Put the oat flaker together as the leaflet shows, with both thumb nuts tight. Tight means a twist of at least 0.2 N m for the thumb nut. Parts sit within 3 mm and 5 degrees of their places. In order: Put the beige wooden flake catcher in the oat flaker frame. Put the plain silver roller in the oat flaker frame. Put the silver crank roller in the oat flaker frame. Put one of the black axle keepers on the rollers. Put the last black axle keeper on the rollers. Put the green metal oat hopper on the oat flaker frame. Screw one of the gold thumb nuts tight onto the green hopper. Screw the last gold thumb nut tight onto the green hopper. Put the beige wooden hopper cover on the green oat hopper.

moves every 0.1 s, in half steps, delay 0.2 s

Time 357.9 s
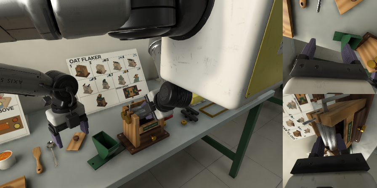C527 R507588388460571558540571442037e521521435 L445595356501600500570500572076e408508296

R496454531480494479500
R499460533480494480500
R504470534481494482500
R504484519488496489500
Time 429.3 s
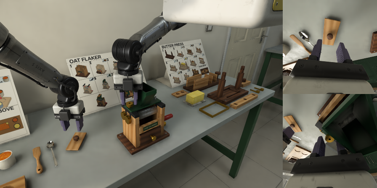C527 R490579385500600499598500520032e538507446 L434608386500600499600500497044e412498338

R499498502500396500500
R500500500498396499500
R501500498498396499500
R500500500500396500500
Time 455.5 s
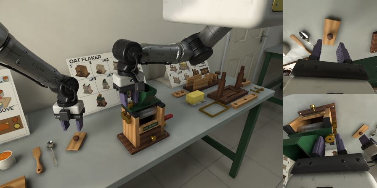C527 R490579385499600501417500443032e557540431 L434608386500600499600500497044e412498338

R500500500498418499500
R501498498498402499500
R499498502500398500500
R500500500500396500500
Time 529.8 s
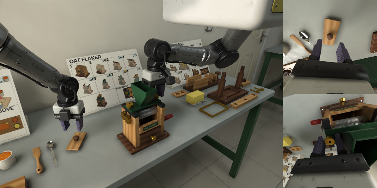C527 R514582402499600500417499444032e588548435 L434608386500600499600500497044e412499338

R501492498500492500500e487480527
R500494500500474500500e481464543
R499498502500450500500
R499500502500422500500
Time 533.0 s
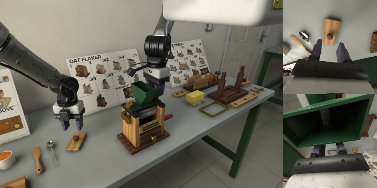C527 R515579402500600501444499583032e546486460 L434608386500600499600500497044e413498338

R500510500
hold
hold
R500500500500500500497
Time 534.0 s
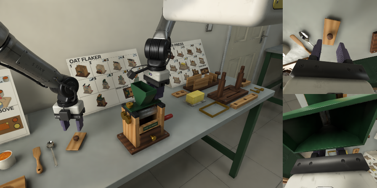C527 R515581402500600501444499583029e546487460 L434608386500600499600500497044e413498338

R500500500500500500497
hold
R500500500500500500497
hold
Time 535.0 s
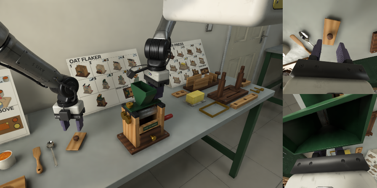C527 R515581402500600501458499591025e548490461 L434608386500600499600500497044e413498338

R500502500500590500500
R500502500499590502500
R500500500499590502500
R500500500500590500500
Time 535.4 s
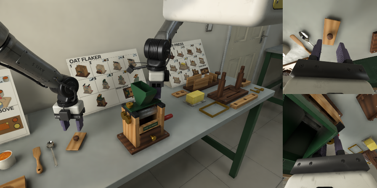C527 R515581402500600501521499598025e555499462 L434608386500600499600500497044e413498338

R500502500498590499500
R500502500500588500500
R500502500500588500500
R500500500499588502500
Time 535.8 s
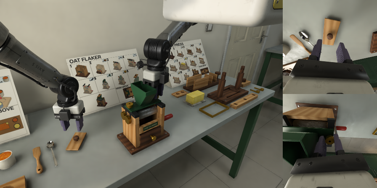C527 R515581402501600500578499563025e563508461 L434608386500600499600500497044e413498338

R498500499499590502500
R498502499500590500500
R498502499500590500500
R498500499500590500500
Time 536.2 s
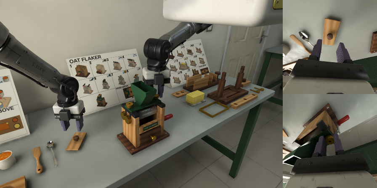C527 R515581402501600500600499501025e570517459 L434608386500600499600500497044e413498338

R498500499499588502500
R498500499499588502500
R498500499500590500500
R498502499500590500500
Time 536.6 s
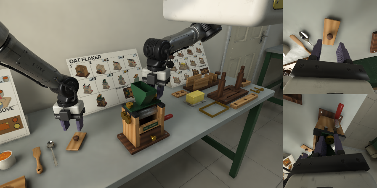C527 R515581401500600499579499438025e576525455 L434608386500600499600500497044e413498338

R498502499500588500500
R498500499500582500500
R498500499500560500500
R500500500500488500500
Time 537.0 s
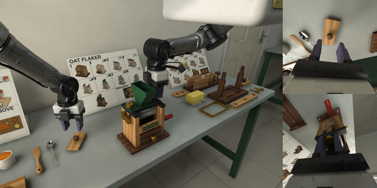C527 R515581401500600499532499405025e580532450 L434608386500600499600500497044e413498338

R500500500500466500500
hold
R500500500
hold
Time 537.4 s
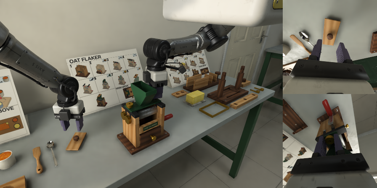C527 R514581401500600499530499405025e580533450 L434608386500600499600500497044e413498338

R500500500500500500490
hold
hold
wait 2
R500500500500504500500
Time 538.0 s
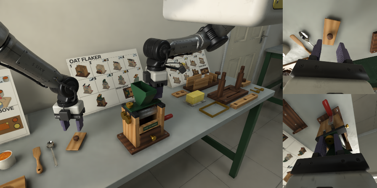C527 R514581401500600499530499405024e580533450 L434608386500600499600500497044e413498338

R500500500500508500500
R500500500500510500500
R500500500500510500500
R500500500500508500500
R500500500500506500500
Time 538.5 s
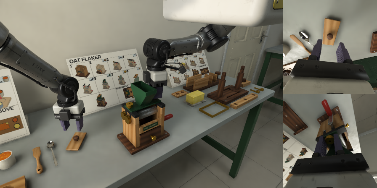C527 R514581401500600499526499403024e581533449 L434608386500600499600500497044e413498338

R500500500500506500500
hold
R500500500500504500500
R500500500500506500500
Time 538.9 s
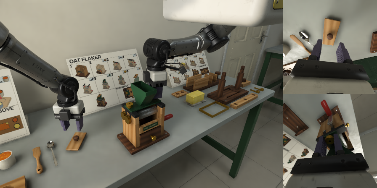C527 R514581401500600499523499403024e581534449 L434608386500600499600500497044e413498338

hold
R500500500500504500500
R500500500500504500500
R500500500500506500500
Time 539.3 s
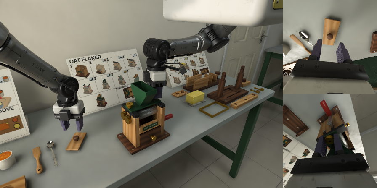C527 R514581401500600499521499402024e581534449 L434608386500600499600500497044e413498338

R500500500500506500500
R500500500500506500500
hold
R500500500500506500500
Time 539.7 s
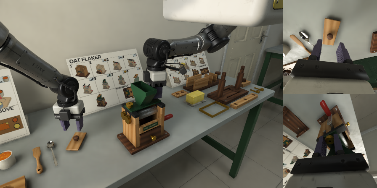C527 R514581401500600499518499402024e581534448 L434608386500600499600500497044e413498338

hold
R500500500500504500500
R500500500500506500500
hold
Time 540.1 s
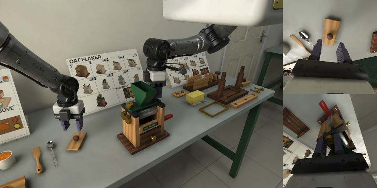C527 R514581401500600499516499401024e582535448 L434608386500600499600500497044e413498338

R500500500500506500500
hold
R500500500500506500500
hold
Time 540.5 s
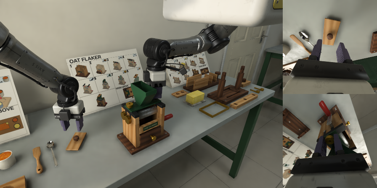C527 R514581401500600499514499401024e582535448 L434608386500600499600500497044e413498338

R500500500500506500500
hold
R500500500500506500500
hold
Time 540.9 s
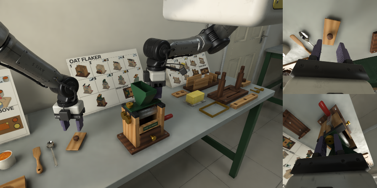C527 R514581401500600499512499401024e582535448 L434608386500600499600500497044e413498338

R500500500500506500500
R500500500500506500500
R500500500500500500500
hold
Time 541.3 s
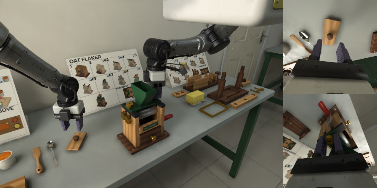C527 R514581401500600499510499400024e582535447 L434608386500600499600500497044e413498338

hold
hold
hold
R500500500500498500515
R500500500500498500507
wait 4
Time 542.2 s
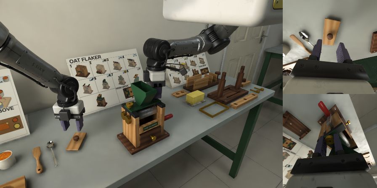C527 R514581401500600499510499400027e582535447 L434608386500600499600500497044e413498338

hold
R500496500
R502488501
R502484501
R502482501
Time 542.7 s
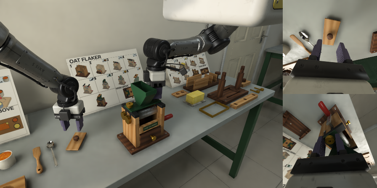C527 R514581401500600499510499401031e582535448 L434608386500600499600500497044e413498338

R503470502 L500502500
R506454506500500500506 L500504500500500500503
R521442516500494500500 L500508500
R537434527500486500514 L500512500
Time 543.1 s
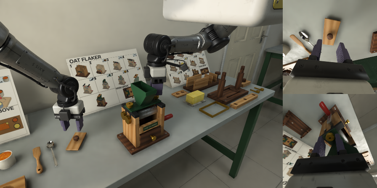C527 R515575402500600499510499401031e582533450 L434608386500600499600500497044e413498339

R552438537500480500500 L502516501
R558446543500478500516 L500518500500500500497
R558462546500474500500 L500518500
R557480545500470500503 L500518500500500500493
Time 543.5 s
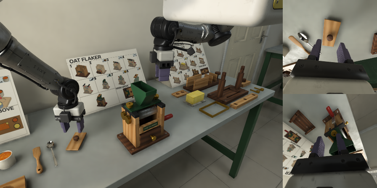C527 R524562408499600499521499402045e591524458 L434611386500600499600500497047e414501340

R557492545500468500500 L500518500
R559498544499466497504 L501520498
R560500547501466498500 L500520500
R560500547500468500503 L499518502
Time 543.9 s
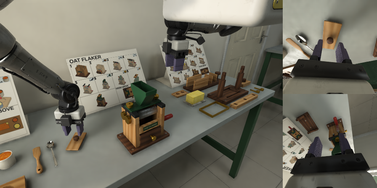C527 R536557418499600499543500410055e607515464 L434615385500600499600500497040e415503341

R560500547500468500500 L500518500
R560498547500468500500 L500520500500500500503
R552498542500472500500 L500518500
R541500532500476500500 L500514500
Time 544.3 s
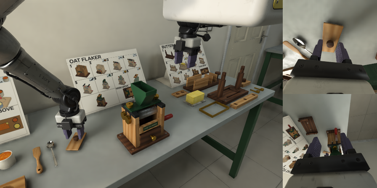C527 R549557428500600500564500423058e625505465 L434619386500600499600500497040e417506342

R527500520500484500500 L498510499
R517500514500490500505 L500506500500500500503
R509500508 L499504502500500500503
L499502502500500500497
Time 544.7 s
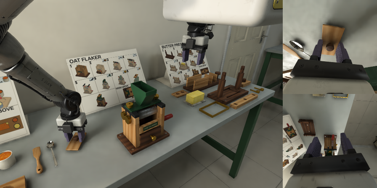C527 R558557435500600499575500434058e634500463 L434622386500600499600500497040e418508343

L500500500
hold
R500500500500500500497
hold
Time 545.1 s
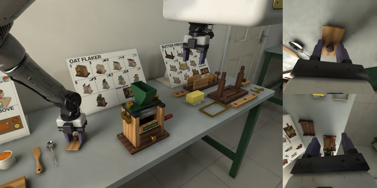C527 R558557435500600499576500435063e635499463 L434622386500600499600500497039e418508343

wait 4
L500500500500500500494
hold
hold
hold
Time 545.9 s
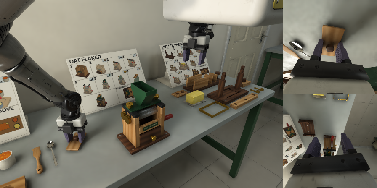C527 R558557435500600499576500435060e635499463 L434622386500600499600500497039e418508343

L500500500500500500494
hold
L500500500500500500494
hold
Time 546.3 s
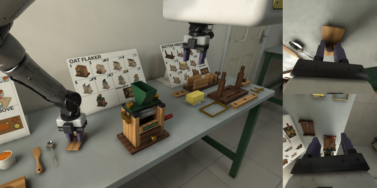C527 R558557435500600499576500435060e635499463 L434622386500600499600500497028e418508343

L500500500500500500494
hold
hold
hold
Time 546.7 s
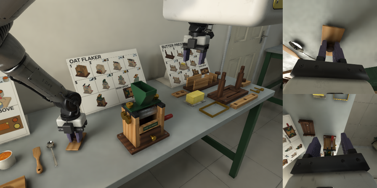C527 R558557435500600499576500435060e635499463 L434622386500600499600500497020e418508343

L500500500500500500494
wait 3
L500496500
L500494500
L500490500
L501486498
L500474500
L500462500
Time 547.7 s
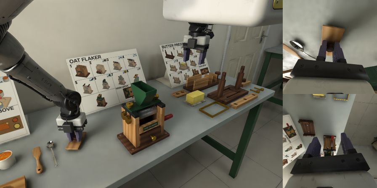C527 R558557435500600499576500435060e635499463 L434621386500600499600500497020e417507342

L500448500
L504436501
L512426501500496500500
L518422502500490500500
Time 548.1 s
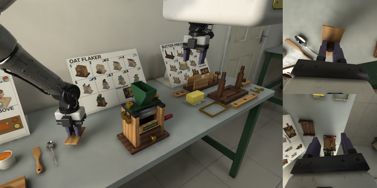C527 R558557435500600499576500435060e635499463 L434611386500600500600500497020e413500339

L522420503500486500500
L524422504498486499500e486456488
L525424502498488499500
L527424503500488500500
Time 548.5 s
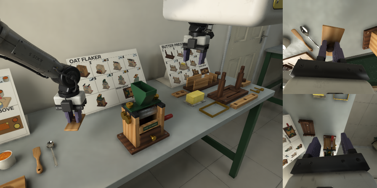C527 R558557435500600499576500435060e635499463 L438594386500600500600500504020e409490334

L528422502500486500500
L528422504500486500500
L534428506498486499500
L544436505498486499500
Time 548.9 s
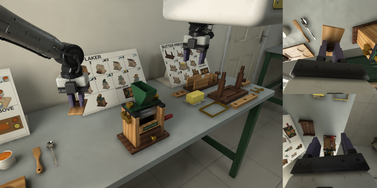C527 R558557435500600499576500435060e635499463 L443579387500600500599500513020e408484331

R500500500 L558444507500484500500
L567452508500482500500e504488534
L574462508500480500500
L575470507500480500500
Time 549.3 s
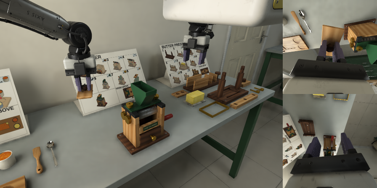C527 R558557435500600499576500435060e635499463 L454564388500600500597500526020e407479335

L578474506500480500500
L579474507498480499500
L580474510499480497500
L578476509501480498500e528508567
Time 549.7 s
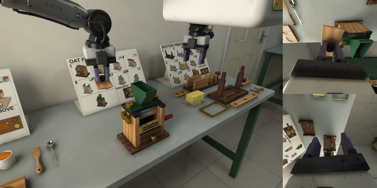C527 R558557435500600499576500435060e634499463 L471557390500600500592500540020e411480346

L578484509500484500500
L577494510500488500500
L575506509500490500500
L568512509500494500500
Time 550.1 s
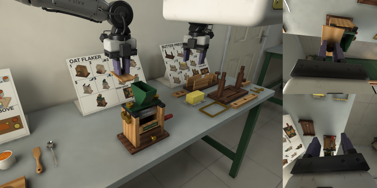C527 R558557435500600499576500435060e634499463 L488552392500600499585500552020e418484362

L549518509500496500500
L530522506
L513520502
L504514501
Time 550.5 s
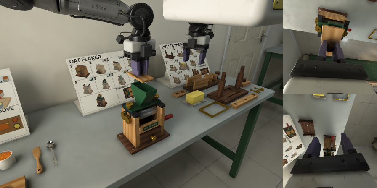C527 R558557435500600499576500435060e635499463 L501556393500600499583500556020e425490371

L500508500
hold
hold
hold
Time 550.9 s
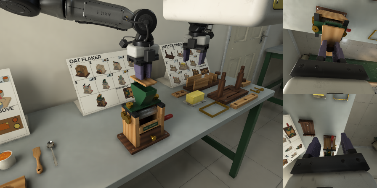C527 R558557435500600499576500435060e635499463 L502558394500600499583500556020e426492372

hold
L500500500
L500502500
L500506500
L502508501
L502508501501500498500
L500508500
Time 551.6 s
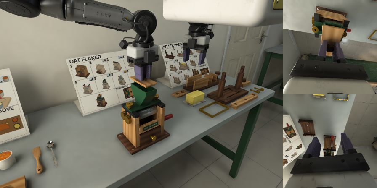C527 R558557435500600499576500435060e635499463 L502559394500600500583500556020e426492372

L500510500
L500510500
L500508500
L498506499
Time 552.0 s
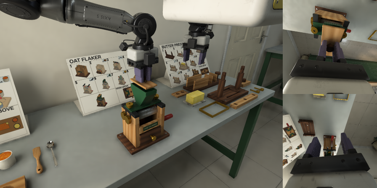C527 R558557435500600499576500435060e635499463 L502561394501600500583499556020e426494371

L500506500
hold
L500504500
L499504502
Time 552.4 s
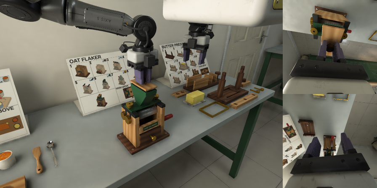C527 R558557435500600499576500435060e635499463 L502563394501600500583499556020e427495371

L500504500
L500504500
L500504500
L500504500
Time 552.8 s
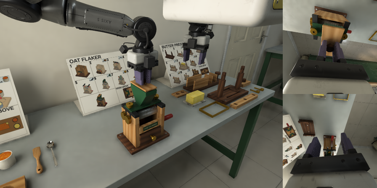C527 R558557435500600499576500435060e635499463 L502564394501600500583499556020e427495371

L500504500
L500504500
L500500500
hold
hold
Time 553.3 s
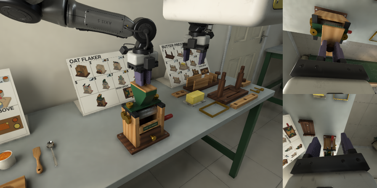C527 R558557435500600499576500435060e635499463 L502564394501600500583499556020e427495371

hold
hold
hold
L500500500500500500520
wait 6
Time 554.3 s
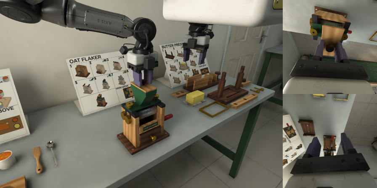C527 R558557435500600499576500435060e635499463 L502564394501600500583499556040e427495371

L500494500
L500486500
L500482500
L498478499500500500510
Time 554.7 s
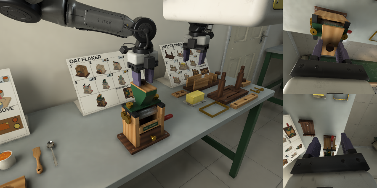C527 R558557435500600499576500435060e635499463 L502563394501600500583499556040e427495371

L494466498
L486454493500502500516
L460460481500512500500
L433474467499522502520
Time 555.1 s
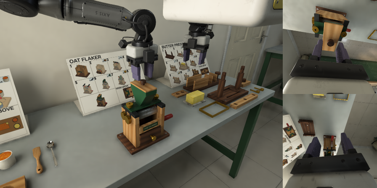C527 R558557435500600499576500435060e635499463 L501557393501600500583499556040e425492371

L420488458499526502500
L419496456500526500504
L421504452498528499500
L421508450500528500503
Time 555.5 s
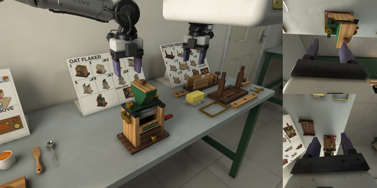C527 R558557435499600499576500435060e635499463 L485552385501600500592500540063e413482353

L422512451500528500500e469472398
L421512452499528502500
L421512452499526502500
L425512450500526500504e493498380
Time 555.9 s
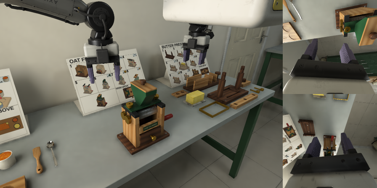C527 R558557435499600499576500435060e635500463 L467554374501600500598500519066e406476330

L436510455500524500500
L448508466499518502500
L464506478499512502500
L479504488500508500500
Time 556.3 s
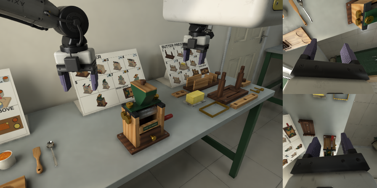C527 R558557435499600499576500435060e635499463 L453556365500600499600500502070e406475308

L492502494
hold
L500500500
hold
